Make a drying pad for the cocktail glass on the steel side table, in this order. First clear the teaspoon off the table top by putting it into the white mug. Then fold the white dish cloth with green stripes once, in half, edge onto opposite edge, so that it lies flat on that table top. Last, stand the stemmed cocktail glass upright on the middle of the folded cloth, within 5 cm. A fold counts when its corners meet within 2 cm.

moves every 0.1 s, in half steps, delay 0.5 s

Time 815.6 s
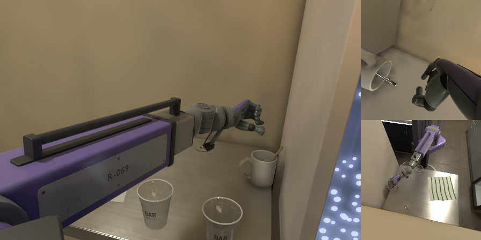C523 R563583440595528486518488598008t517529605i517568607m506536586r491531578l482532571e498566398

Rt500496499i500503499
Rt499499499
R483500501502502503500t499503499i500496501
R457504503508508507500t499507500i499493502
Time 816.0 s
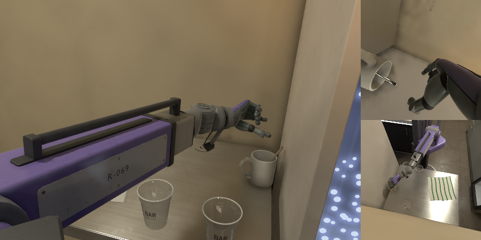C523 R563583440595528486518488598056t517497623i515599620m506536587r491531578l482532571e498566398

R424508506513514513500t499509500i499491502
R400512508517520515500t500510500i500493502
R386512509519524518500t500511500i500493502
R382514510520524520500t500511500i500494501
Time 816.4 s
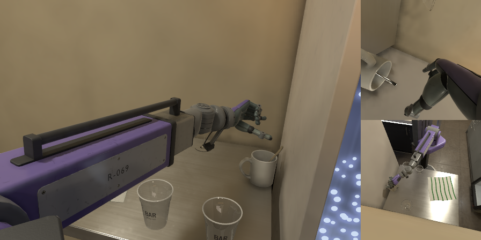C523 R563583440595528486518488598064t516491622i516603619m506536587r491531578l482532571e497566398

R379514510520524520500t500511500i500492501
R380516509520524520500t500508500i500490501
R380514509520524520500t500506500i500491501
R382514510520524523500t500504500i500492500
